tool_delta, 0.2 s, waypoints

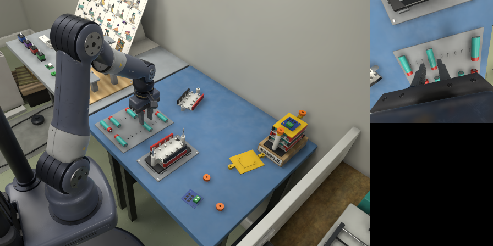R -117 831 871, 0 100 0, -70 0 -71, 31. Base. Camera 878, 3 70 72, 100 -4 0

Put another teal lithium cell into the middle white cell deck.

R500501503500500501500 B500500500
